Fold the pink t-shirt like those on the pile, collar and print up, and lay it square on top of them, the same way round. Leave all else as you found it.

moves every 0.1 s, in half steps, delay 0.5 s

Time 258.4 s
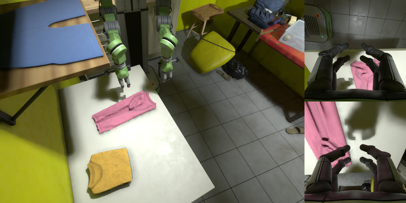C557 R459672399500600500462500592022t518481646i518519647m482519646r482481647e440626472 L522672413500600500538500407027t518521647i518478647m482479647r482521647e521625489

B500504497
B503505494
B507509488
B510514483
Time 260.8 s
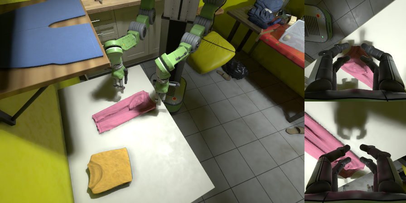C557 R451672394500600500525500597022t518481646i518519647m482519646r482481647e479626464 L510672368500600500475500403027t518521647i518478647m482479647r482521647e554625429

B547562422
B546561423
B545560425
B544559427
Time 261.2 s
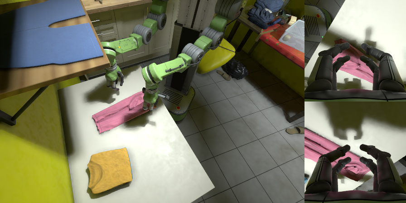C557 R443672392500600500546500589022t518481646i518519647m482519646r482481647e486626454 L495672353500600500454500411027t518521647i518478647m482479647r482521647e552625403

B543558429
B541556431
B539553434
B537551437
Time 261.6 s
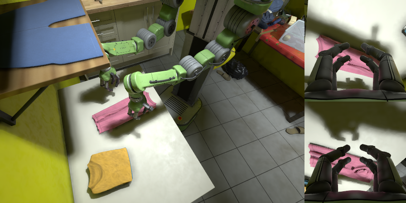C557 R435672392500600500564500577022t518481646i518519647m482519646r482481647e491626443 L477672342500600500436500423027t518521647i518478647m482479647r482521647e544625378

B535548441
B533545445
B530542448
B527539452
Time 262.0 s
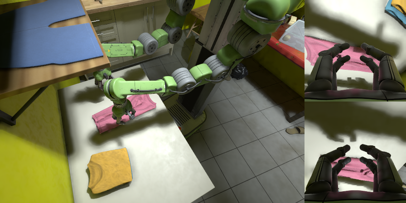C557 R428672392500600500578500562022t518481646i518519647m482519646r482481647e493626432 L459672336500600500422500438027t518521647i518478647m482479647r482521647e532625358

B525535457
B522531463
B519527468
B515523472
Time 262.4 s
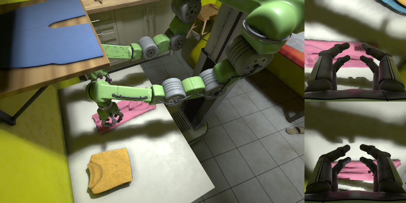C557 R423672394500600500587500549022t518481646i518519647m482519646r482481647e493626422 L444672334500600500413500451027t518521647i518478647m482479647r482521647e519625343

B513519477
B509514483
B506509489
B503505494
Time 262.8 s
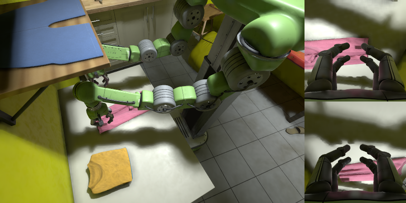C557 R419672396500600500592500539022t518481646i518519647m482519646r482481647e492626416 L433672333500600500408500461027t518521647i518478647m482479647r482521647e510625335

hold
hold
hold
hold
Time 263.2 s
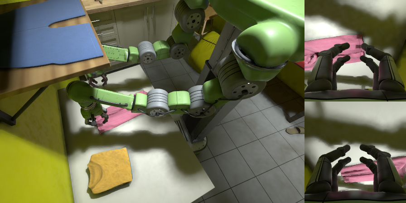C557 R418672397500600500594500534022t518481646i518519647m482519646r482481647e492626413 L429672334500600500406500466027t518521647i518478647m482479647r482521647e505625331

hold
L498502504500498500500t500502500i500499500m500498500r500502500
L493508511500494500500
L488516519500488500500
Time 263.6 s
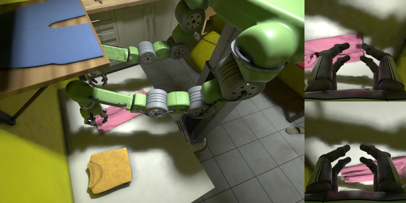C557 R418672398500600500594500533022t518481646i518519647m482519646r482481647e492626413 L428672334500600500406500467027t518521647i518478647m482479647r482521647e504625331

L487524525500486500500
L485530524500484502500
L485534522500482502500
L488538517500484502500
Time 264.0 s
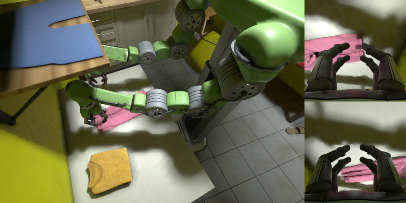C557 R417672397500600500594500533022t518481646i518519647m482519646r482481647e492626413 L427673335500600500406500465029t518523647i518478647m482478647r482522647e503625331

L492540513502488500500
L495544509
L495544507500498502500
L502542502
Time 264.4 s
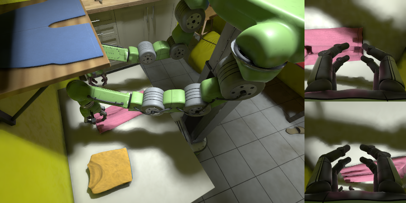C557 R417672398500600500594500533022t518481646i518519647m482519646r482481647e492626413 L424679340501600500411500454030t518523647i518478647m482477647r482523647e500626334

L506536499
L506528497
L502520496
hold
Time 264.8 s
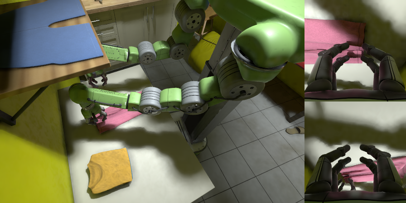C557 R417672398500600500594500533022t518481646i518519647m482519646r482481647e492626413 L422689342501600500414501450030t518523647i518477647m482477647r482523647e498627335

hold
Li500499500
hold
Lt500497500i500502500m500502500r500497500
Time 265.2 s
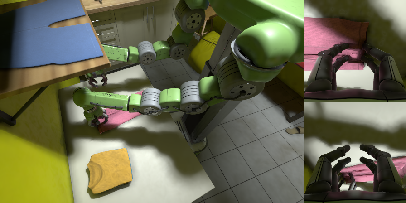C557 R418672398500600500594500533022t518481646i518519647m482519646r482481647e492626413 L422694342500600500414500450029t518523647i518477647m482477646r482523647e499629335

Lt500495500i500504500m500504500r500495500
Lt500495500r500495500
Lt500496500i500504501m500504501r500495500
Lm500504501
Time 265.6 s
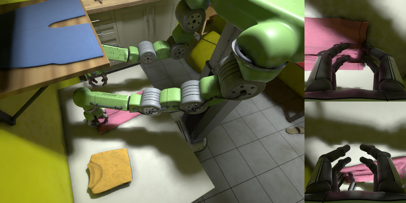C557 R418672398500600500594500533022t518481646i518519647m482519646r482481647e491626413 L422694342500600500414500449030t518523647i518477646m482477646r482523647e499628335

Lt500498500i500504500m500504500
Lt500494498i500508497m500508497r500491497
Lt500483493i500523490m500522490r500477489
Lt500475487i500534481m500534481r500465479
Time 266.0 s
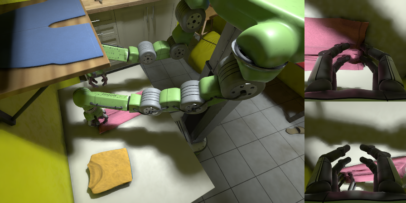C557 R418672398500600500594500533022t518481646i518519647m482519646r482481647e491626413 L422694342500600500414500449021t518517647i518480646m482480646r482518647e499629335

Lt500475486i500534479m500535479r500465477
Lt500476486m500534479
hold
L504504498r500465477
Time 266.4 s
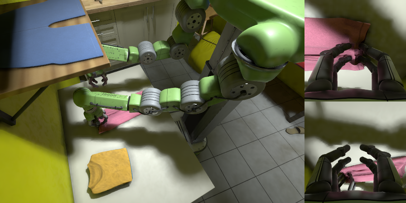C557 R418672398500600500594500533022t518481646i518519647m482519646r482481647e491626413 L422695342500600500414500450005t518510644i518489643m482489644r482509644e499629335

hold
hold
L506500499i500533479m500534478
L508492501500500502500
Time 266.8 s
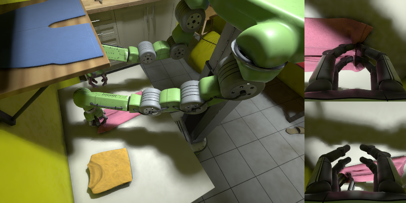C557 R418672398500600500594500533022t518481646i518519647m482519646r482481647e492626413 L422695342500600500414500450001t518508644i518491643m482490643r482508644e499629335

L510480503497500506500
L511468507495500507500
L515456508493500511500t500476485m500535478r500465476
L521448510492500513500
L529444511490500515500
L535442514490500517500
L540446519488500519500
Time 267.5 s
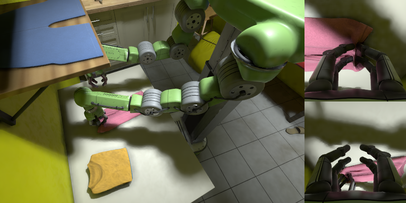C557 R417672398500600500594500533022t518481646i518519647m482519646r482481647e492626413 L423692343497600499414497450000t518508644i518492643m482490643r482508644e502631335

L546448523488500519500
L551452528490500515500
L553456532493500511500
L555464533493500509500t500475485
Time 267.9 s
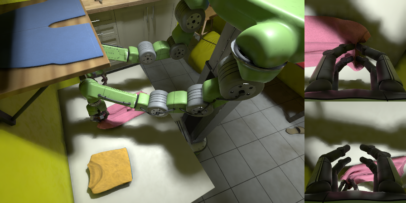C557 R417672398500600500594500533022t518481646i518519647m482519646r482481647e492626413 L427682345487599493415485450000t518508644i518492643m482490643r482508644e511636337

L559472533493498507500
L548482524495498505500r500464475
L525490513
hold
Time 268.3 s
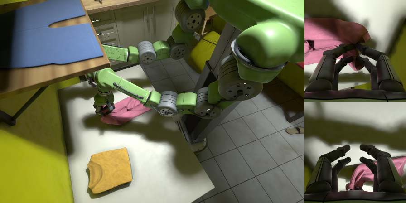C557 R417672398500600500594500533022t518481646i518519647m482519646r482481647e491626413 L436671350475596486417471452000t518508644i518492643m482490643r482508644e522640340

hold
hold
hold
L529498513500500502500
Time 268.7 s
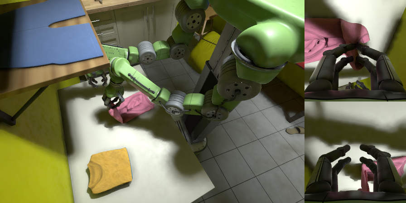C557 R418672398500600500594500533022t518481646i518519647m482519646r482481647e491626413 L445666355469594482420465452000t518508644i518492643m482490643r482508644e530642342

L551498526499500506500
L565498534
L565498534502500504500
L563502533504500502500
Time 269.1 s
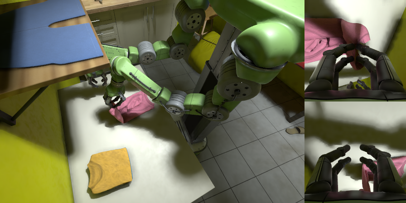C557 R417672398500600500594500533022t518481646i518519647m482519646r482481647e491626413 L445666356470594482419465452000t518508644i518492643m482490643r482508644e529642342

L561508533506500501500
L559514531506500501500
L557520531506500501500
L555530529506500501500
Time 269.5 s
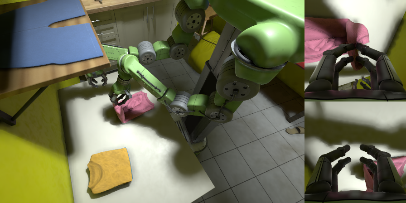C557 R418672398500600500594500533022t518481646i518519647m482519646r482481647e491626413 L455666361467593482421463452000t518508644i518492642m482491643r482508644e538644342

L555538529506500501500
L551542528506500501500
L549544528506500499500
L543544525506500499500
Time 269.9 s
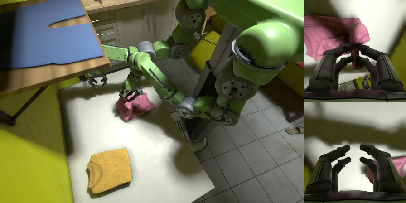C557 R417672398500600500594500533022t518481646i518519647m482519646r482481647e491626413 L467668368465593486421463451000t518508644i518492642m482491643r482508644e547648340

L538544523506502499500
L530540518
L523536513502500500500
L517528508
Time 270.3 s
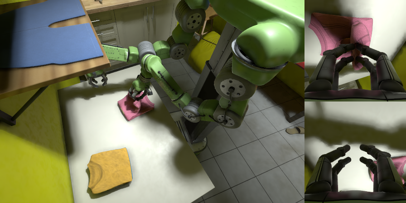C557 R418672398500600500594500533022t518481646i518519647m482519646r482481647e491626413 L478676374465593489421464450000t518508644i518492642m482491643r482508644e554653337

L512520503
L506510501
L504504500
hold
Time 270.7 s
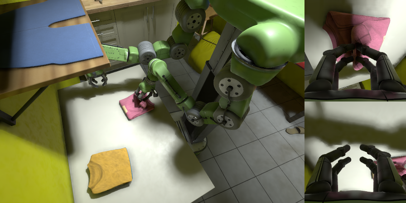C557 R417672398500600500594500533022t518481646i518519647m482519646r482481647e491626413 L485685379465593493421466449000t518508644i518492642m482491643r482508644e559657335

hold
hold
hold
hold
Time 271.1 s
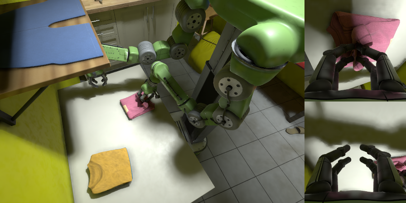C557 R417672398500600500594500533022t518481646i518519647m482519646r482481647e491626413 L486689380465593493421466449000t518508644i518492642m482491643r482508644e560657334

L500500500
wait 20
L502498500503500492500
L502496500504502484500t500483490i500524487m500526485r500473483
L500494500504502480500t500504499i500500499m500502498r500498497
L500494502504502480500t500523502i500478504m500479503r500522502
L500494500504502480500t500526502i500472504m500474503r500527502
L502494500504502482500t500521502i500475503m500475503r500526502
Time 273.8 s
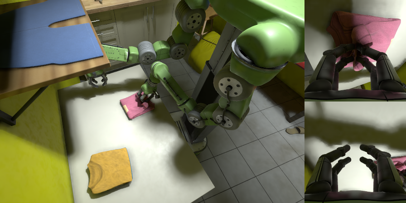C557 R417672398500600500594500533022t518481646i518519647m482519646r482481647e491626413 L486689380466594493421467449000t518508644i518492642m482491643r482508644e559657334

L502494500501500488500t500508501i500488501m500488501r500512501
Li500496500m500497500r500503500
Lt500499500
hold
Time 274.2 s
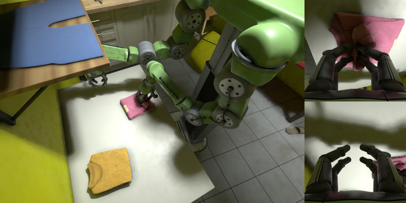C557 R417672398500600500594500533022t518481646i518519647m482519646r482481647e491626413 L486688380479598496416480449024t518522646i518482645m482481645r482518645e555655337

hold
hold
hold
hold
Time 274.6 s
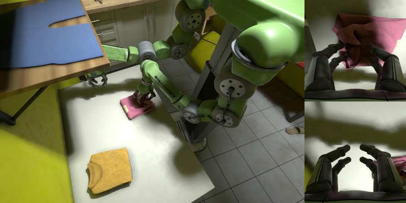C557 R417672398500600500594500533022t518481646i518519647m482519646r482481647e491626413 L486688380486599497415486449055t518535647i518465647m482464647r482536647e553653338

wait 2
L506504501502500498500
L513508506505500495500
L523506511505500493500
L530502516503500494500
L534500518503502494500
L534500520503502494500
L532496520502500496500
L530492520502500498500
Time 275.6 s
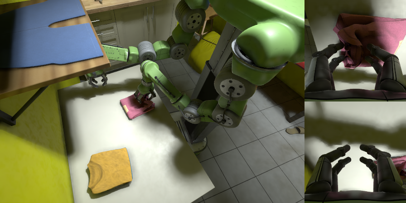C557 R417672398500600500594500533022t518481646i518519647m482519646r482481647e491626413 L488689381488599499415489449054t518535647i518465647m482464647r482535647e553654338

L527484513502500498500
L522478505502500496500
L518470500502500496500
L513462495
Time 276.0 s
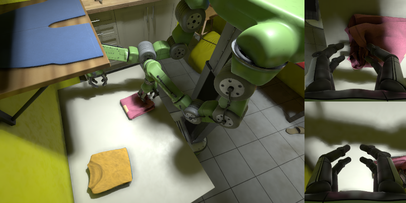C557 R418672398500600500594500533022t518481646i518519647m482519646r482481647e491626413 L495689385492600501414494449054t518535647i518465647m482464647r482535647e555654338

L507462491500500496500
L501468488502500496500
L496470483502500496500
L490472479502500496500
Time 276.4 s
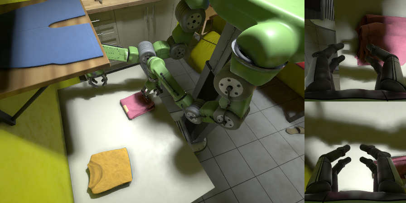C557 R417672398500600500594500533022t518481646i518519647m482519646r482481647e491626413 L499686387494600502414496449054t518535647i518465647m482464647r482535647e556652337

L488478479
L490484483500500498500
hold
L498496496
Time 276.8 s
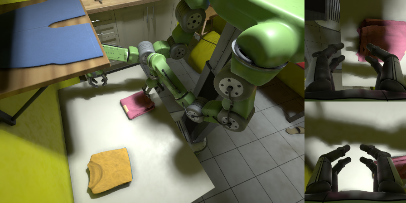C557 R417672398500600500594500533022t518481646i518519647m482519646r482481647e491626413 L500678386495600504414498449054t518535647i518465647m482464647r482535647e556647337

hold
hold
R509500493500498500500t500497500i500503500m500503500r500497500 L495502493t500497500i500503500m500503500r500497500
R518502488500498498500t500493500i500507500m500507500r500493500 L486502484502500498500t500495500i500505500m500505500r500495500
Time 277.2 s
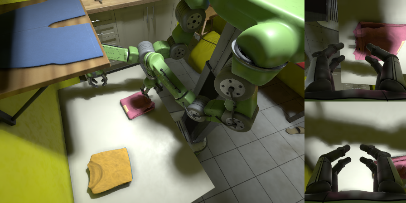C557 R417672398500600500594500533022t518481646i518519647m482519646r482481647e491626413 L498674382498600505414500449054t518535647i518465647m482464647r482535647e555643336

R530504481500496496500 L473502473502500496500t500495500i500505500m500505500r500495500
R539504476501494494500 L464504464503500494500t500495500i500505500m500505500r500495500
R546508471501492492500 L459506457503502494500t500495500i500505500m500505500r500495500
R548510465501492492500 L455506454503502494500t500496499i500505499m500505499r500495499
